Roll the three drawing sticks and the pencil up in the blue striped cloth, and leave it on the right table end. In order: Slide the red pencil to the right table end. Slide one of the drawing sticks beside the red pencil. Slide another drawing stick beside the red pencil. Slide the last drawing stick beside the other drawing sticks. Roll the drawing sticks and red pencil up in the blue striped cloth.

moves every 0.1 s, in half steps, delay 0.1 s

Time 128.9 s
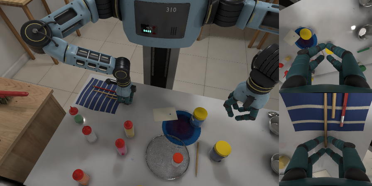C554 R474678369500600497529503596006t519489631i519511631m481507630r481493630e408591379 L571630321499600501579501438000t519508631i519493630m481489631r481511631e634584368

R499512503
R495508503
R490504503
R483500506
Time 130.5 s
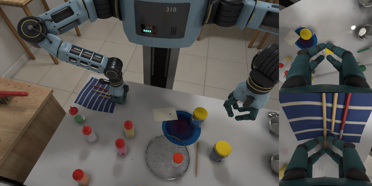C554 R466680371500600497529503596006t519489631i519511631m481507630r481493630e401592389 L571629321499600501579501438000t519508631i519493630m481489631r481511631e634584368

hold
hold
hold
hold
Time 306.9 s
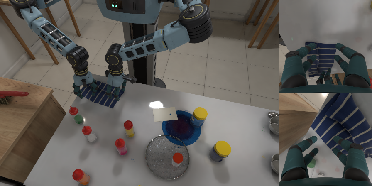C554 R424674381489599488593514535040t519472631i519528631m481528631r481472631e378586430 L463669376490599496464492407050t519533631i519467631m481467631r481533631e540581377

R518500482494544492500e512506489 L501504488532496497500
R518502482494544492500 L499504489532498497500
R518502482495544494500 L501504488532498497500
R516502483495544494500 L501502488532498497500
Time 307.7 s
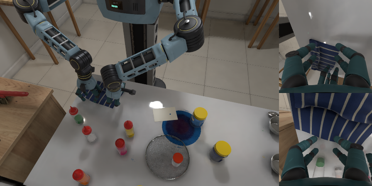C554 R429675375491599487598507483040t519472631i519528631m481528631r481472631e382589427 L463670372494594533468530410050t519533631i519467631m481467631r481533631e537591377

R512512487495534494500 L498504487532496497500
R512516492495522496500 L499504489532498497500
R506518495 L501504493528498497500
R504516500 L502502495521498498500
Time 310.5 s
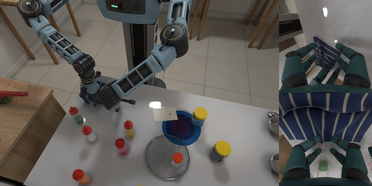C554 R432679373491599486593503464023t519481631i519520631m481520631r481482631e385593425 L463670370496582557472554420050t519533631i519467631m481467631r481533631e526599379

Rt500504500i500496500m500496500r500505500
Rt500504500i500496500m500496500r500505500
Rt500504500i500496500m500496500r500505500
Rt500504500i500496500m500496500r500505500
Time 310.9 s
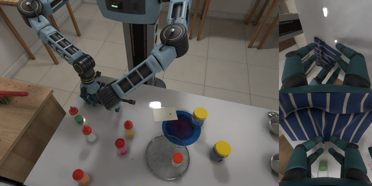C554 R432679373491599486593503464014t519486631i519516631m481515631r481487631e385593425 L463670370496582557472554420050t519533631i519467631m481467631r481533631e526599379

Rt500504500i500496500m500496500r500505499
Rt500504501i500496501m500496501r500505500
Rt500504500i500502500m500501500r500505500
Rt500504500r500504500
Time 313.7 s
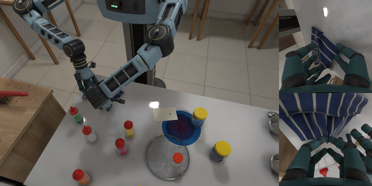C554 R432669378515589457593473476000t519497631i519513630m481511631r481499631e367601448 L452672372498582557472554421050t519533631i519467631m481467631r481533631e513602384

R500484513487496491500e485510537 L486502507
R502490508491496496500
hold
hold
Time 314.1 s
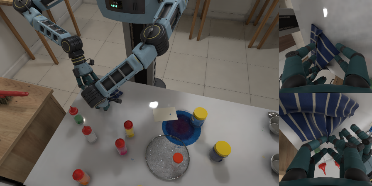C554 R431667380521584450592466482000t519497631i519513630m481511631r481499631e364602454 L449673373499583556471554421050t519533631i519467631m481467631r481533631e509602386

R501498502
hold
hold
hold
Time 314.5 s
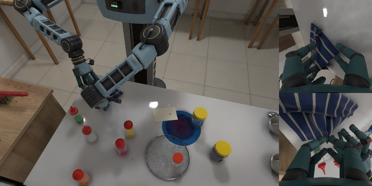C554 R431666380522583449592466483000t519497631i519513630m481511631r481499631e364602455 L449673373499583556471554421050t519533631i519467631m481467631r481533631e509602386

hold
L504498503
L505498504
hold
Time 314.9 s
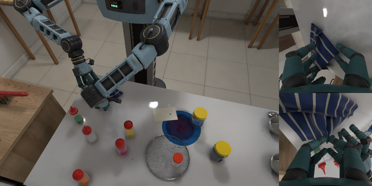C554 R431666380522583449592466483000t519497631i519513630m481511631r481499631e363602455 L449673373499583556471554421050t519533631i519467631m481467631r481533631e509602386

hold
hold
hold
Lt500494500
Lt500497502
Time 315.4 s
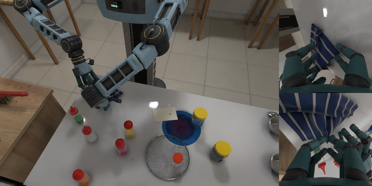C554 R431666380522583449592466483000t519497631i519513630m481511631r481499631e363602455 L449673374499583556472554421049t519532631i519467631m481467631r481533631e510602385

Lt500495501
Lt500494500
Lt500493499
Lt500493499
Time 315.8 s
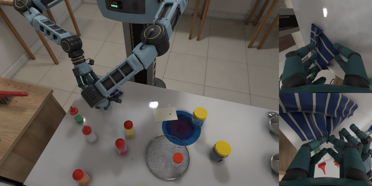C554 R431666380522583449592466483000t519497631i519513630m481511631r481499631e363602455 L449673374499583556472554421043t519526632i519467631m481467631r481533631e510602385

Lt500494500
Lt500494500
Lt500494499
Lt500494499
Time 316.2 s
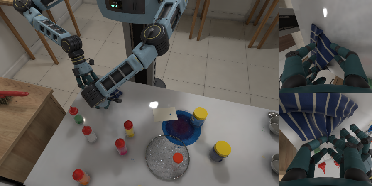C554 R431666380522583449592466483000t519497631i519513630m481511631r481499631e363602455 L449673374499583556471554421035t519518631i519467631m481467631r481533631e510602385

Lt500494499
Lt500494499
Lt500494499
Lt500494499
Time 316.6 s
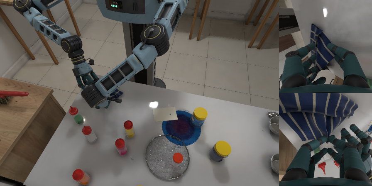C554 R431666380522583449592466483000t519497631i519513630m481511631r481499631e363602455 L449673374499583556471554421028t519511630i519467631m481467631r481533631e510602385

R503500501499500498500 L503500501498502501500t500494499
R501500502497498495500 L499502498497504504500t500494498
R501500502497496490500e494510519 L495502498493510508500t500494498
R499500503494494485500e492512529 L490504498491514513500
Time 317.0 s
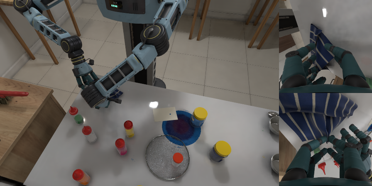C554 R431667380523583449592464483000t519497631i519513630m481511631r481499631e363602456 L449673373499583555470553420021t519504628i519467631m481467631r481533631e510602386

R499500503494492483500e490510530 L488506499490518516500
R499498503493494486500 L487508505491520518500
R499500503495496489500 L485510510493520517500
R501498502 L488508515497520515500
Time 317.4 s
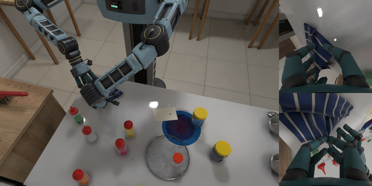C554 R431667380532578447589456488000t519497631i519513630m481511631r481499631e362604460 L447675373497586551457545422017t519501627i519467631m481467631r481533631e510602385

L491506518501518511500
L498502521503516505500
L503500523504514500500
L506496524505512497500
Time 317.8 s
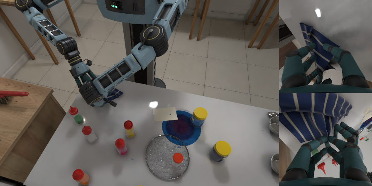C554 R431667380534577446588454489000t519497631i519513630m481511631r481499631e362604461 L445676376498585552447543427017t519500627i519467631m481467631r481533631e509603386

L510494524506510495500
L513492525506508495500
L517492525506504495500
L517490525
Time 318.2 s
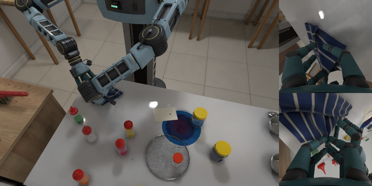C554 R431667380534577446588454489000t519497631i519513630m481511631r481499631e362604461 L447675381503583555444547432017t519500627i519467631m481467631r481533631e509603386

L517490520505500497500
L514490518505500497500
L511494512
hold
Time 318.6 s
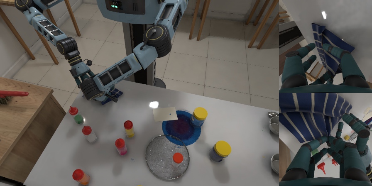C554 R431667380534577446588454489000t519497631i519513630m481511631r481499631e362604461 L449674383505582557445550433017t519500627i519467631m481467631r481533631e512603384

hold
hold
L503498501
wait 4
R504500503
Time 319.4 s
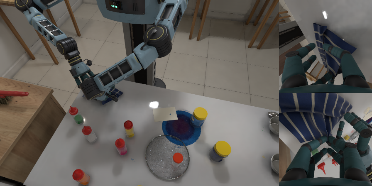C554 R431667380534577446588454489000t519497631i519513630m481511631r481499631e362604461 L450673384505582557445550433017t519500627i519467631m481467631r481533631e512603384

hold
hold
hold
hold
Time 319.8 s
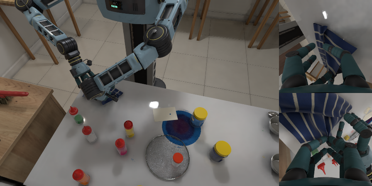C554 R431667380534577446588454489000t519497631i519513630m481511631r481499631e362604461 L450673384505582557445550433017t519500627i519467631m481467631r481533631e512603384

hold
hold
hold
hold
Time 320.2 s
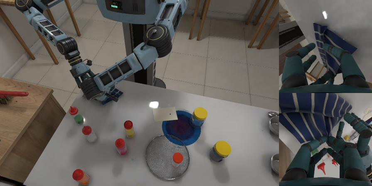C554 R431667380534577446588454489000t519497631i519513630m481511631r481499631e362604461 L450673384505582557445550433017t519500627i519467631m481467631r481533631e512603384

hold
hold
hold
hold
hold
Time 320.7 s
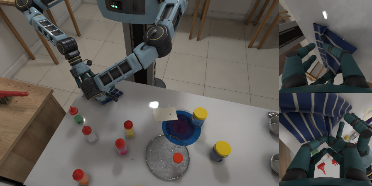C554 R431667380534577446588454489000t519497631i519513630m481511631r481499631e362604461 L450673384505582557445550433017t519500627i519467631m481467631r481533631e512603384

L505496502500498500500
L508492498
L512486496498494501500
L515482494498492501500
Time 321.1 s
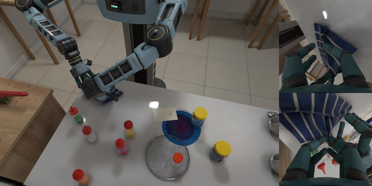C554 R431667380534577446588454489000t519497631i519513630m481511631r481499631e362604461 L450673383505582557446550433017t519500627i519467631m481467631r481533631e513603384

L517482494496492502500
L520486494496492502500
L522490495496492502500
L524492494496492500500
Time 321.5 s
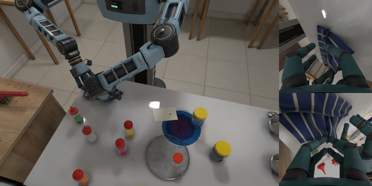C554 R431667380534577446588454489000t519497631i519513630m481511631r481499631e362604461 L452670382501583556449548429017t519500627i519467631m481467631r481533631e518600382

L526492493496492500500
L525494496497492499500e527484491
L521494498497494499500e521486494
R503498501 L517494498497494499500
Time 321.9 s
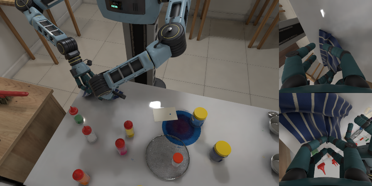C554 R431667380534577446588454489000t519497631i519513630m481511631r481499631e362604461 L456669381499584554452547426017t519500627i519467631m481467631r481533631e524598380

hold
hold
hold
hold
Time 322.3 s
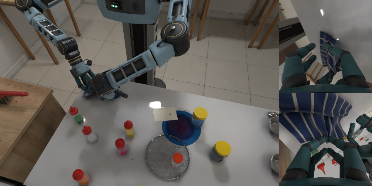C554 R431667380534577446588454489000t519497631i519513630m481511631r481499631e362604461 L457669380498585553454546424017t519500627i519467631m481467631r481533631e527597379

hold
L503500501t500502504i500505500m500505500r500495500
hold
Lt500501503i500505500m500505500r500495500
L501500502t500498501i500505500m500505500r500494500
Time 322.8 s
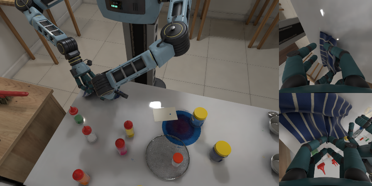C554 R431667380534577446588454489000t519497631i519513630m481511631r481499631e362604461 L457669380498585553454546424016t519502631i519471631m481470631r481530631e527597379

Li500505500m500505500r500495500
Li500505500m500505500r500494500
Li500505500m500505500r500494500
Li500505500m500505500r500494500
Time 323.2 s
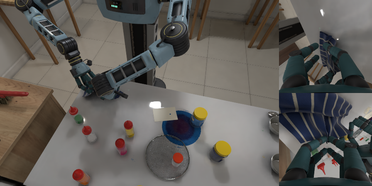C554 R431667380534577446588454489000t519497631i519513630m481511631r481499631e362604461 L457669380498585553454546424009t519500631i519476631m481475631r481524631e527597379

Li500505500m500505500r500494500
Li500505500m500505500r500494500
Li500505500m500505500r500494500
Li500505500m500505500r500494500
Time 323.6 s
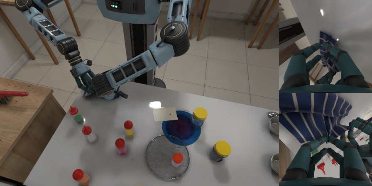C554 R431667380534577446588454489000t519497631i519513630m481511631r481499631e362604461 L457669380498585553454546424003t519500631i519481631m481481631r481517631e527597379

L502500499i500505500m500505500r500494500
L502502499i500505500m500505500r500494500
L502502499i500505500m500505500r500494500
L502502499i500506500m500505500r500494500
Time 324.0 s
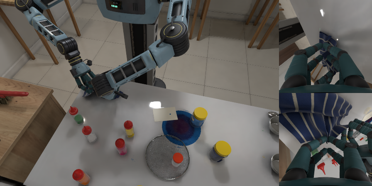C554 R431667380534577446588454489000t519497631i519513630m481511631r481499631e362604461 L457669380498585553454546424000t519500632i519486631m481487631r481511631e526597379

L501502497i500506500m500505500r500494500
L499502498i500507499m500505500r500494500
L499502498i500508499m500505500r500494500
Li500508499m500506500r500494499
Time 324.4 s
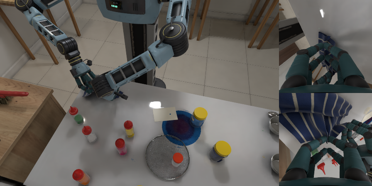C554 R431667380534577446588454489000t519497631i519513630m481511631r481499631e362604461 L457670379498585553454546424000t519502632i519489632m481490632r481506632e526598379

L502500499i500509499m500508499
Li500510498m500509498
Lt500495498i500508497m500507497r500492497
Lt500492496i500512494m500512495r500486494
Lt500488494i500517491m500516492r500482491
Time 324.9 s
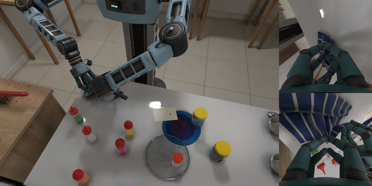C554 R431667380534577446588454489000t519497631i519513630m481511631r481499631e362604461 L457670379498585553454546424000t519504633i519492634m481492633r481506633e525598379

Lm500517491r500481490
hold
Lr500482491
hold
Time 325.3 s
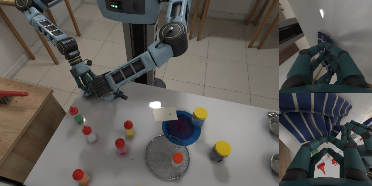C554 R431667380534577446588454489000t519497631i519513630m481511631r481499631e362604461 L457670379498585553454546424000t519503632i519492633m481491633r481505633e525598379

Lm500518492
hold
hold
hold
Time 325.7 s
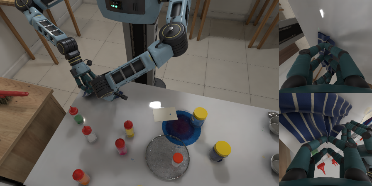C554 R431667380534577446588454489000t519497631i519513630m481511631r481499631e362604461 L457670379498585553454546424000t519503632i519492633m481491633r481504633e525598379

hold
hold
hold
hold
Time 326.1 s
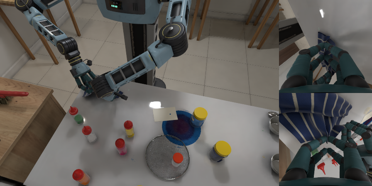C554 R431667380534577446588454489000t519497631i519513630m481511631r481499631e362604461 L457670379498585553454546424000t519503632i519492633m481491633r481504633e525598379

hold
hold
hold
hold
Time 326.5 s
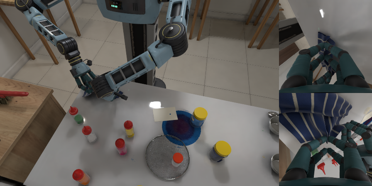C554 R431667380534577446588454489000t519497631i519513630m481511631r481499631e362604461 L457670379498585553454546424000t519503632i519492633m481491633r481504633e525598379

hold
hold
hold
hold
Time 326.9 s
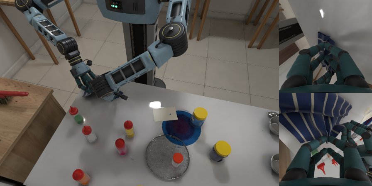C554 R431667380534577446588454489000t519497631i519513630m481511631r481499631e362604461 L457670379498585553454546424000t519503632i519492633m481490633r481504633e525598379

hold
hold
hold
hold
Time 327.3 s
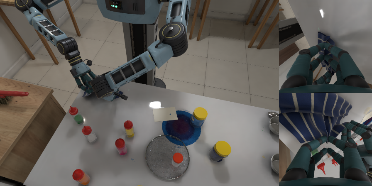C554 R431667380534577446588454489000t519497631i519513630m481511631r481499631e362604461 L457670379498585553454546424000t519503632i519492633m481490633r481504633e525598379

hold
hold
hold
hold
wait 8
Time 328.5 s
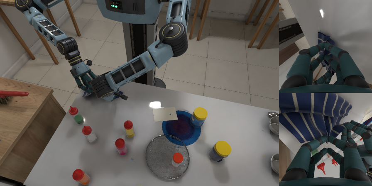C554 R431667380534577446588454489000t519497631i519513630m481511631r481499631e362604461 L457670379498585553454546424000t519503632i519492633m481490633r481504633e525598379

hold
hold
hold
hold
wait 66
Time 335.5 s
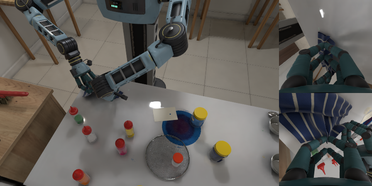C554 R431667380534577446588454489000t519497631i519513630m481511631r481499631e362604461 L457670379498585553454546424000t519503632i519492633m481490633r481504633e525598379

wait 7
Rt500500499i500503500m500502500r500498500
hold
Rr500498500
Rt500501498i500504500m500502499r500498500
Rr500498500
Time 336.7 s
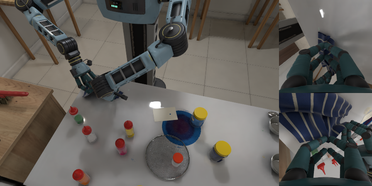C554 R431667380534577446588454489002t519497630i519515630m481513631r481497631e362604461 L457670379498585553454546424000t519503632i519492633m481490633r481504633e525598379

Ri500504501m500502500r500498500
Ri500504501m500503501r500498500
Ri500504501m500504501r500498500
Rm500503500r500498500
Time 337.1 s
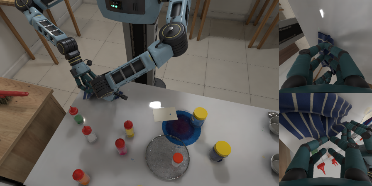C554 R431667380534577446588454489006t519498628i519520631m481515631r481495631e362604461 L457670379498585553454546424000t519503632i519492633m481490633r481504633e525598379

Ri500503500m500503500r500498500
Ri500503500m500503500r500498500
Ri500503500m500503500r500498500
Ri500503500m500503500r500498500
Ri500503500m500503500r500498500
Ri500503500m500504500r500498500
Ri500503500m500504500r500498500
R501500502501494502500i500503500m500504500r500498500 L504498503496500502500
